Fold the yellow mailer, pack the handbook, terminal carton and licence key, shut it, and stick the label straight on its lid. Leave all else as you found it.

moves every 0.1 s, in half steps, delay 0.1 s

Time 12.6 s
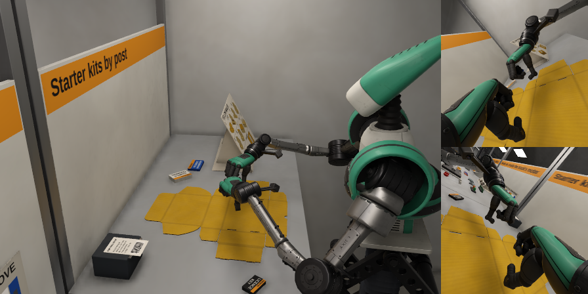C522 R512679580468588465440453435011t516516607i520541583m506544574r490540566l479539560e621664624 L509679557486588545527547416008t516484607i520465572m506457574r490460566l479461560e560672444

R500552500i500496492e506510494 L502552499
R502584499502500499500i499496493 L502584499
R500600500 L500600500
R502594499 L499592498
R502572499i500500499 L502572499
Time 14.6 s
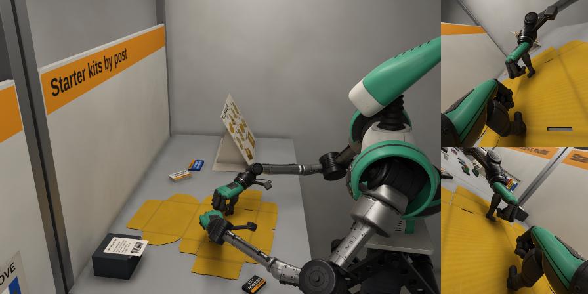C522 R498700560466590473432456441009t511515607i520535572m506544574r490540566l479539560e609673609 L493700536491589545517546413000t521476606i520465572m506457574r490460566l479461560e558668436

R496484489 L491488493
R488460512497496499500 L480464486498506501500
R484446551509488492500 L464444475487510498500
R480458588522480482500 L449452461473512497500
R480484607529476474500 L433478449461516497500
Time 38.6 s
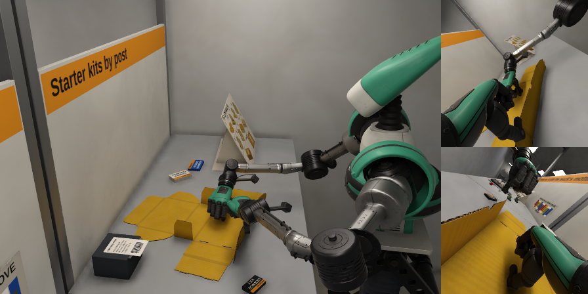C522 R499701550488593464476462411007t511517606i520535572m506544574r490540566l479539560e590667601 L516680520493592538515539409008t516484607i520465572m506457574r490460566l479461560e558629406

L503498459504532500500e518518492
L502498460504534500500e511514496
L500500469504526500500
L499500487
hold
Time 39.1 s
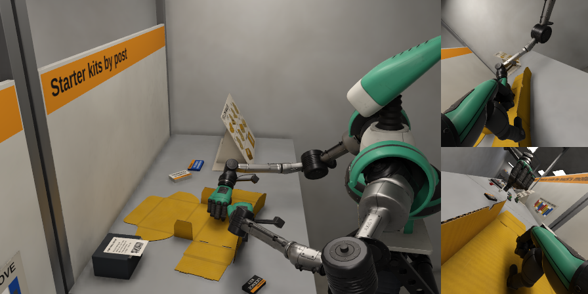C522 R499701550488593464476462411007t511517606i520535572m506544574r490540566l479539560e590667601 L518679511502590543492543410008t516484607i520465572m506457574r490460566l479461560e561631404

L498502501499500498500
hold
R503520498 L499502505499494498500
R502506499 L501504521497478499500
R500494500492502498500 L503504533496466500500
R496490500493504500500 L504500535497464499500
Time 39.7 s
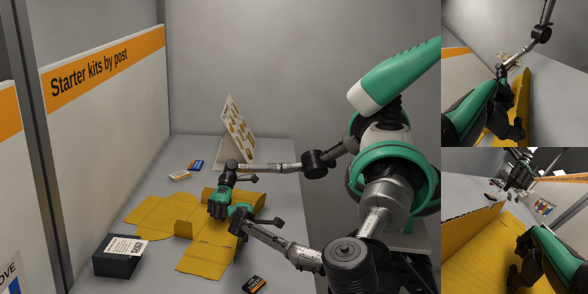C522 R499701550489593464476462411007t513517607i520535572m506544574r490540566l479539560e590667601 L518680514500591541501541409008t516484607i520465572m506457574r490460566l479461560e562631404

R495488503496506500500 L504498530497468499500
R493488504 L505498527498470501500e490488506
R491490505498506501500 L506500529498470501500e486490508
R489492504498506501500 L507502531497470499500e487506510
R489500504498508501500 L505504532497470499500e490530515
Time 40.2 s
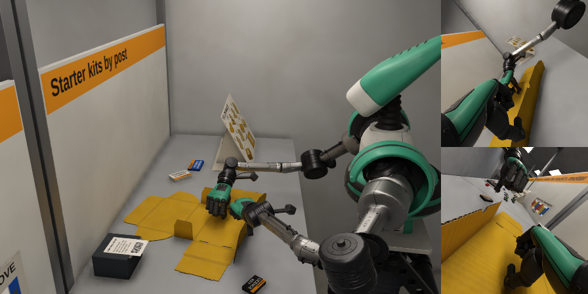C522 R497698551487592462472460413008t516516607i520535572m506544574r490540566l479539560e590666601 L519680521489592538526539412008t516484607i520465572m506457574r490460566l479461560e559629405

R487502505500508500500 L503504533498468501500e493550520
R488506507500508500500 L501504532498464501500e492558526
R490510506500508500500 L498510536498462501500e489568537
R495520503 L494526545502456503500e489586553
R498526501 L492538549503456505500
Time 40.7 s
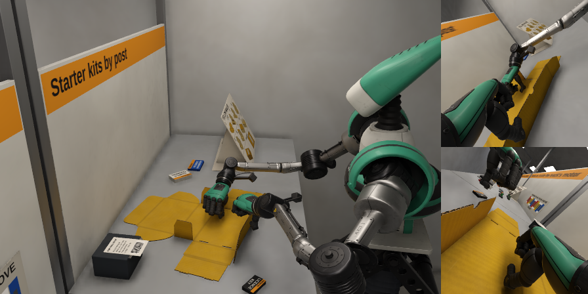C522 R494699552485591463466460415008t516516607i520535572m506544574r490540566l479539560e590667600 L519681530479593532551538422008t516484607i520465572m506457574r490460566l479461560e557644413

R500528500 L492540545503458505500
R503534501 L484532535503468505500
L467520527503478505500
L455510518507488508500
L453506514510494513500
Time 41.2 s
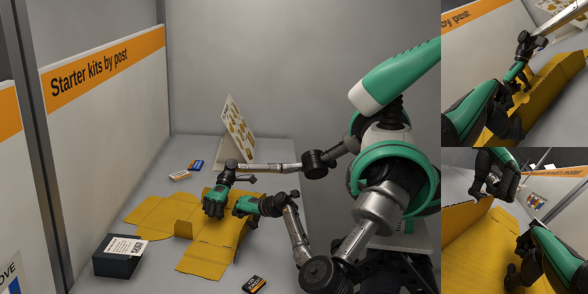C522 R494701552484592465466461414007t516517607i520535572m506544574r490540566l479539560e589666600 L514688539467590528568543441009t516484607i520465572m506457574r490460566l479461560e556659426

L459510513509498511500
L462514514504500507500
L463520513
L465522512499500498500
L467526510497500495500
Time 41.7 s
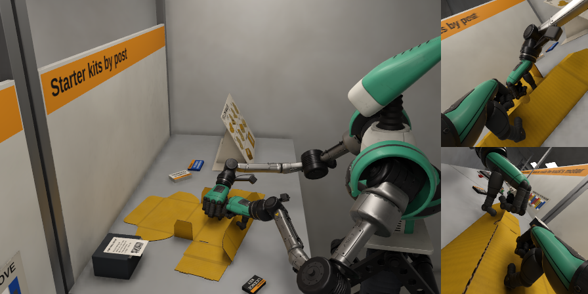C522 R494701552484593466465462414007t516517607i520535572m506544574r490540566l479539560e589666600 L505691542461587532566550444009t517484607i520465572m506457574r490460566l479461560e556662429

L469532511494500494500
L475534508495500496500
L481528507
L484526505498500497500e496500505
L484524505499500498500e497500502
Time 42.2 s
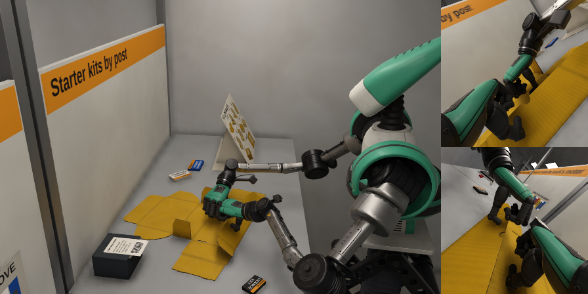C522 R495701552484593466466462414007t513517607i520535572m506544574r490540566l479539560e589666600 L502694543464589529568546443007t516482606i520465572m506457574r490460566l479461560e554661432

hold
L486524504
hold
L482530506
L481536507
hold
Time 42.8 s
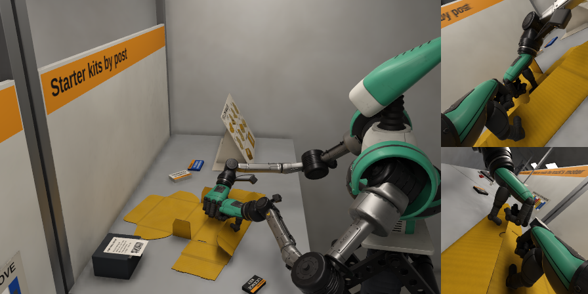C522 R495701552484593466466462414007t512517607i520535572m506544574r490540566l479539560e589666600 L501694543465589529568546443006t516482606i520465572m506457574r490460566l479461560e553661432

L482534506
hold
hold
L481538507
L479542508
L481544507
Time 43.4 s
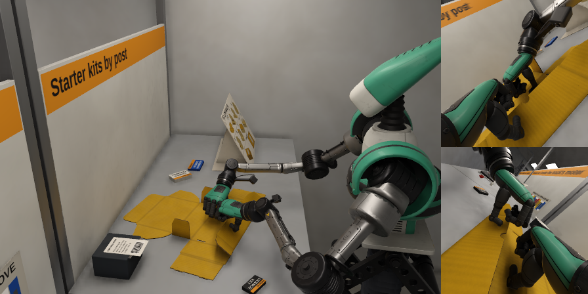C522 R495701552484592466466462414007t511517607i520535572m506544574r490540566l479539560e589666600 L501694543465589529568546443005t515480605i520465572m506457574r490460566l479461560e553661433

hold
hold
L480540505
hold
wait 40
L488518503503506501500
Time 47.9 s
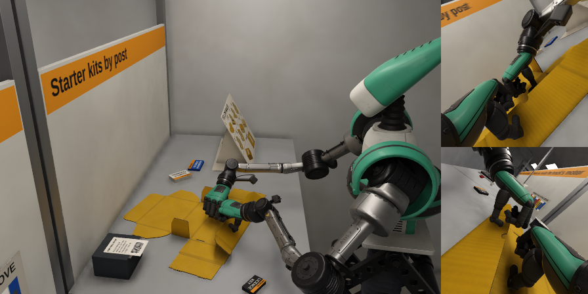C522 R495701552484592465467462414007t510517607i520535572m506544574r490540566l479539560e589666600 L501695543465589529568546443004t514479605i520465572m506457574r490460566l479461560e553661433

L497496499503514501500
L511476496500528500500
L529464490498538497500
L538456470494548494500
L539456451491554493500
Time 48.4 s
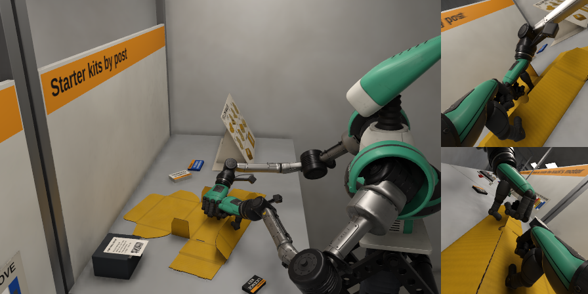C522 R494701553484593466466462414007t513517607i520535572m506544574r490540566l479539560e589666600 L505689542472590534555544429008t516484607i520465572m506457574r490460566l479461560e550650424

L526464445494548494500
L514476450497536495500e498400454
L507484454497528495500e501412467
L505484453497526495500e507428473
L503486454498526497500e517458474
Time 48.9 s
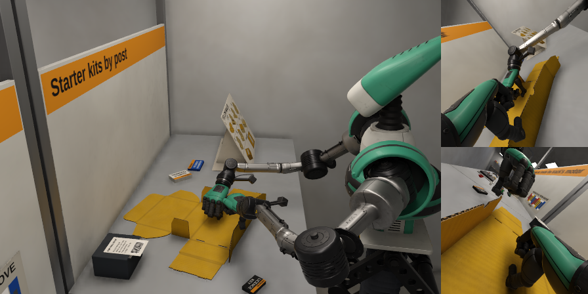C522 R494701553484593466466462414007t513517607i520535572m506544574r490540566l479539560e589666600 L511681530486592537529539413008t516484607i520465572m506457574r490460566l479461560e550627412

L504492456501528497500e523490477
L503496459503532498500e525514480
L503498459503534498500e523524484
L502498457503536498500e519524489
L501500455504536500500
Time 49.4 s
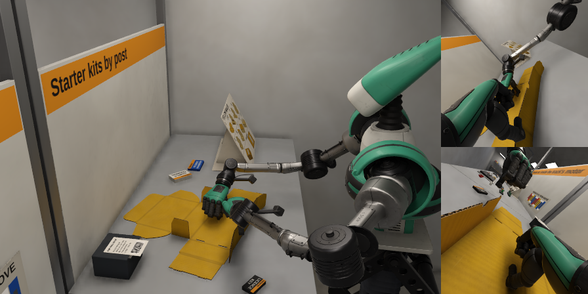C522 R494701553484593466466462414007t513517607i520535572m506544574r490540566l479539560e589666600 L513679518497592539506540408008t516484607i520465572m506457574r490460566l479461560e556628407

L500500456506536499500
L499502470503524498500
hold
hold
hold
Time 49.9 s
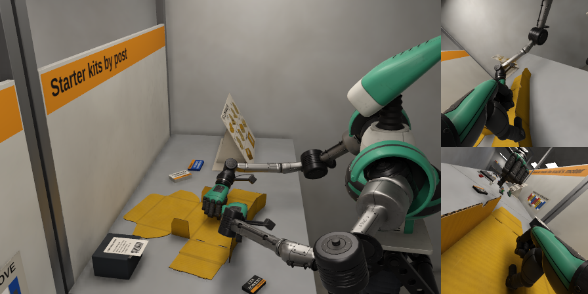C522 R494701553484593466466462414007t513517607i520535572m506544574r490540566l479539560e589666600 L514679511505591542488542410008t516484607i520465572m506457574r490460566l479461560e557630407

hold
L497522502
L497544502
L497562502
L489564502500500500500
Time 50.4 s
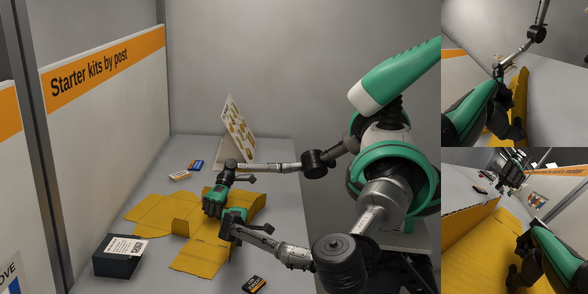C522 R494701553484593466466462414007t513517607i520535572m506544574r490540566l479539560e589666600 L514686511505591542488542410008t516484607i520465572m506457574r490460566l479461560e557632408

L464540503
L434512507
L422494521
L431496536e454512553
L446496551e458506551
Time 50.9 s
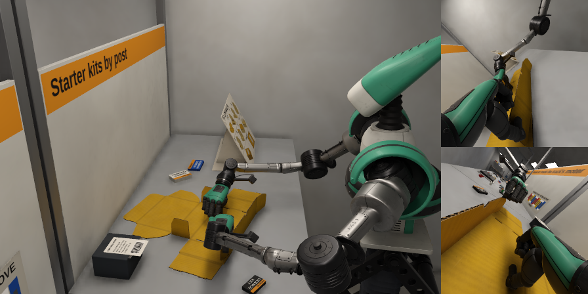C522 R494701553484593466466462414007t513517607i520535572m506544574r490540566l479539560e589666600 L501690515506591542488542410009t517484607i520465572m506457574r490460566l479461560e549638417

L463496559
L485496565
L502496566
L529496560
L546494550
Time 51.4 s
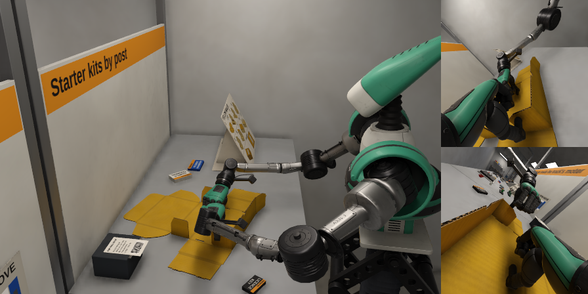C522 R494701553484593466466462414007t513517607i520535572m506544574r490540566l479539560e589666600 L499689530506591542488542410009t516484607i520465572m506457574r490460566l479461560e543639427

L560494534e505490488
L563500521e509488480
L559508509
L549514504
L534516498
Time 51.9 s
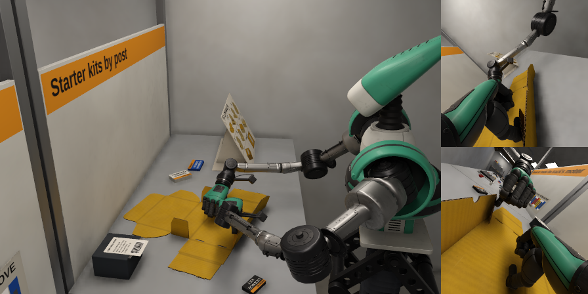C522 R494701553484593466466462414007t513517607i520535572m506544574r490540566l479539560e589666600 L514689535505591542488542410008t515484607i520465572m506457574r490460566l479461560e545637423

L525514499
L511508498
L498502501
L476490503
L458474504500500500500
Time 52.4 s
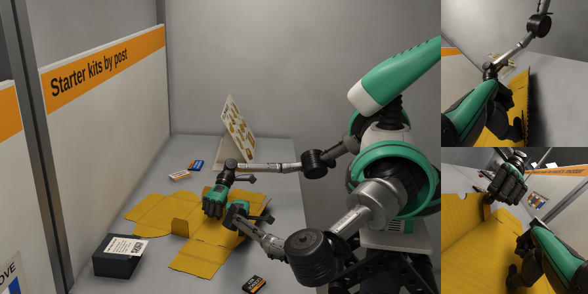C522 R494701553484593466466462414007t513517607i520535572m506544574r490540566l479539560e589666600 L516689535505591542488542410008t515484607i520465572m506457574r490460566l479461560e546638422

L444456503
L442446504498498501500
L443456506490482499500e480462510
L449476507484466500500e481448507
L460496507484462500500
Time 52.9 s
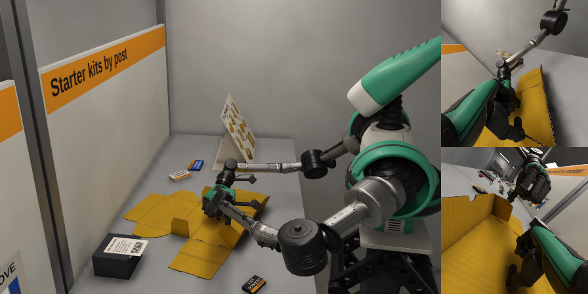C522 R494701553484593466466462414007t513517607i520535572m506544574r490540566l479539560e589666600 L503679536501593537498537407008t516484607i520465572m506457574r490460566l479461560e541631425

L472504507487468501500
L486508504491482501500
hold
hold
hold
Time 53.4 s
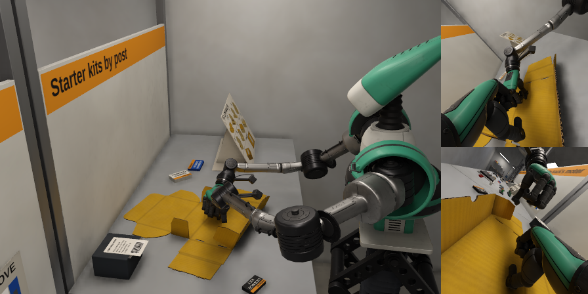C522 R494701553484593466466462414007t513517607i520535572m506544574r490540566l479539560e589666600 L500680536495595531512531406008t516484607i520465572m506457574r490460566l479461560e540626426

hold
R495500503 L493506511496488498500
R491468512492502498500e497490514 L488510523491476496500
R508434530491510501500 L484510533486466497500
R541416545495516503500 L488512535485462498500e476474542
R570414551497520502500 L498528524490472499500e487504529
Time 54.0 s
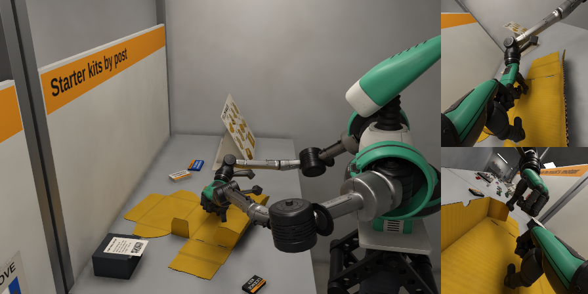C522 R494693556484592464462461416008t516516607i520535572m506544574r490540566l479539560e594665607 L497682541493597523528524407008t516484607i520465572m506457574r490460566l479461560e536620432

R585420549498520501500 L509554507496486500500
R598444540497518499500 L512568493
R611472530497516499500 L515570491
R620490522497514499500 L520560490
R623496520498512501500 L524552490
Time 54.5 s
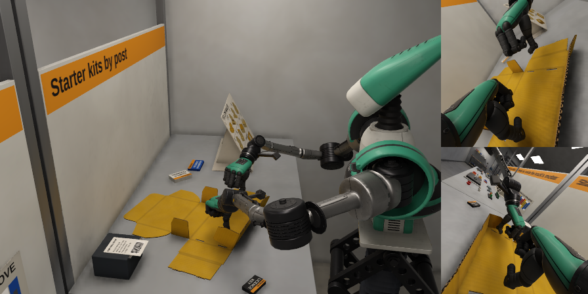C522 R518679567476591466449459424008t516516607i520535572m506544574r490540566l479539560e622665623 L499696542492598519537521410008t516484607i520465572m506457574r490460566l479461560e536628434

R608498517498510501500 L518546494500500500500
R586502512500508500500 L508544498
R548520506 L502530499
R519542500 L501522497
R499560503
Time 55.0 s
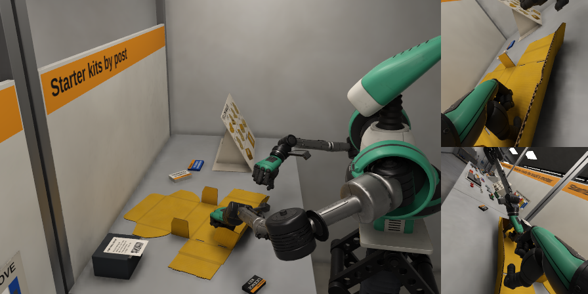C522 R539680569473591468444458428008t516516607i520535572m506544574r490540566l479539560e643660627 L503703541491598519537521410007t515482606i520465572m506457574r490460566l479461560e537632434

R493566504
R476544521
R452512540
R433494540
R426494525
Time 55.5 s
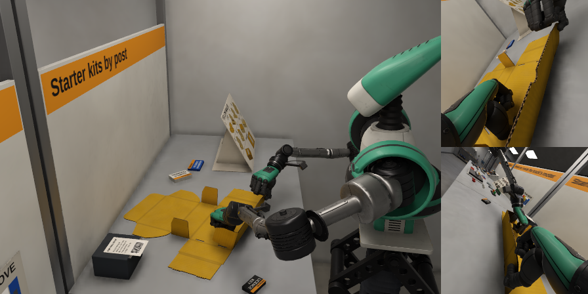C522 R533690575473591467444458428008t517516607i520535572m506544574r490540566l479539560e637664625 L503703541491598519537520409007t515482606i520465572m506457574r490460566l479461560e537632434

R427496502
R431496485
R443496466 L499520498
R455496452500500500500
R475494438
